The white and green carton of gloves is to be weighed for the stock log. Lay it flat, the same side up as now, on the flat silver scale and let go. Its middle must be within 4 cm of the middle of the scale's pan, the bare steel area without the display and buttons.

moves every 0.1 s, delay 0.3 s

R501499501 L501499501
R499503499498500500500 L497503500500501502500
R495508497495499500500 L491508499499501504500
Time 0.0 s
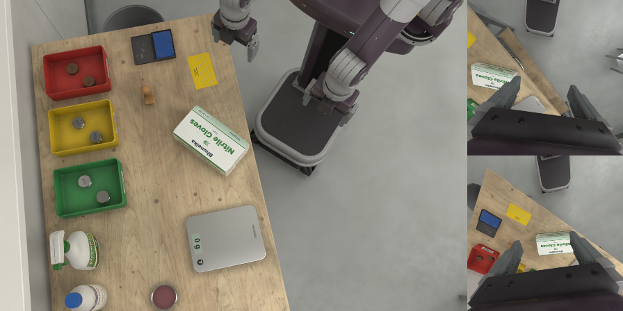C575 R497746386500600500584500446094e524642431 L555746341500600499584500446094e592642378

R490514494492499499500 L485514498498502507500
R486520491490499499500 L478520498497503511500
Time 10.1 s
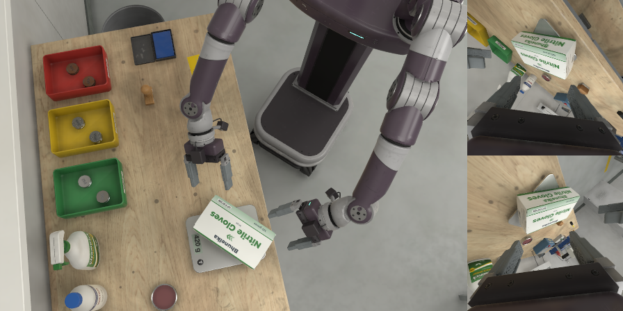C575 R482779302516564425589458483094e502700394 L530779272425564484552542425094e593703335

hold
hold
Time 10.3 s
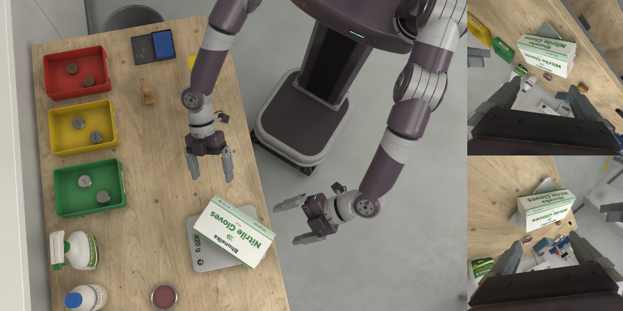C575 R483776306516564425589458483094e502696396 L532776274425564484552542425094e594699337

hold
R501499503
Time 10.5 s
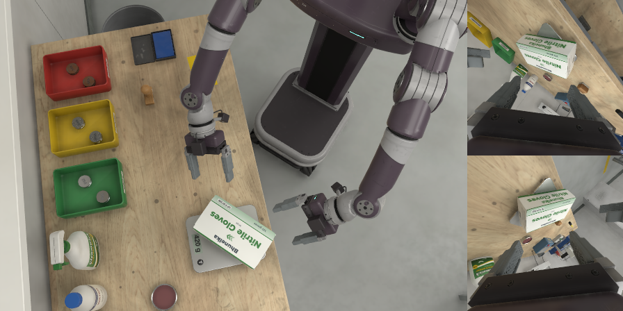C575 R482776305516564425589458483094e502696396 L532777274425564484551542425094e594699336

R500499503 L501499503
R500499503 L501499503
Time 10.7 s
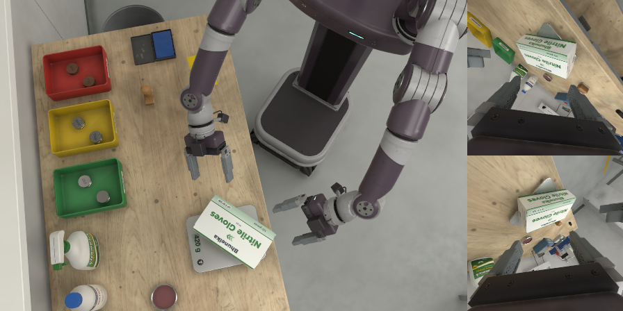C575 R482777305516564425589458483094e502696396 L532777274425564485551542425094e594699336

hold
hold
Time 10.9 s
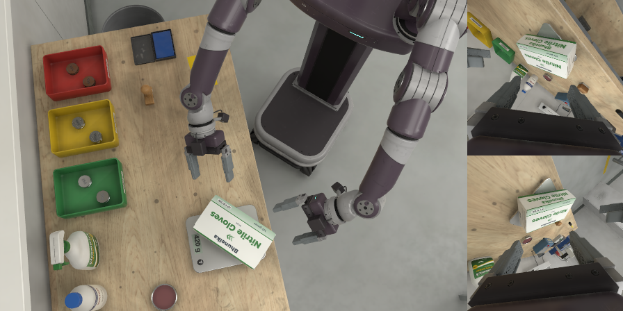C575 R483776306516564425589458483094e502696396 L532776274425564484551542425094e594699337

hold
hold
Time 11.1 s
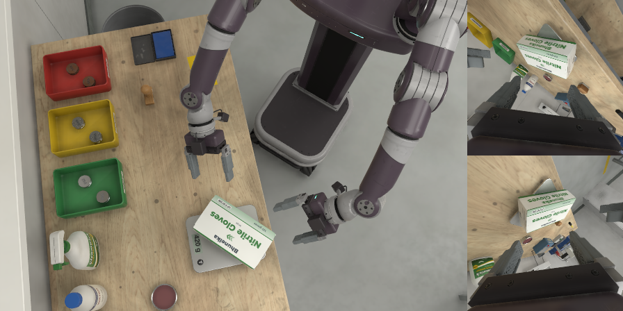C575 R483776306516564425589458483094e502696396 L532776275425564485551542425094e594698337

hold
hold
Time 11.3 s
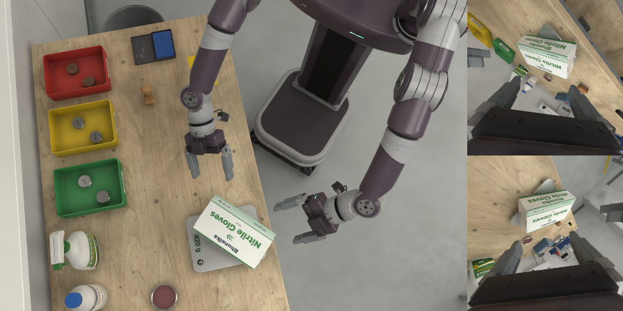C575 R483776306516564425589458483094e502696396 L532776275425564485551542425094e594698337

hold
hold
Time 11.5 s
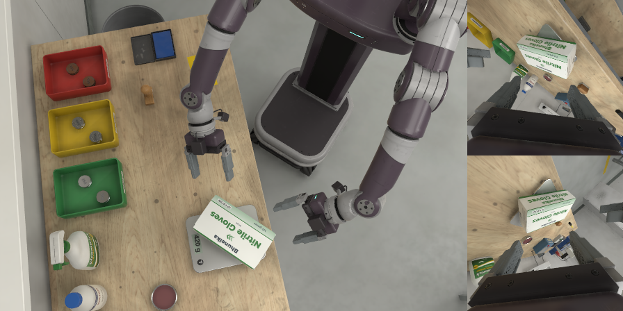C575 R483776306516564425589458483094e502696396 L532776275425564485551542425094e594698337

hold
hold
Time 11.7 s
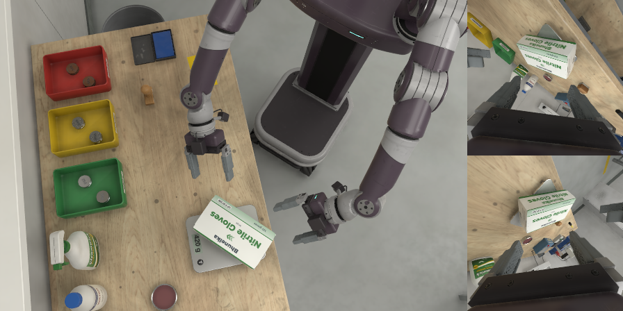C575 R483776306516564425589458483094e502696396 L532776275425564485551542425094e594698337

hold
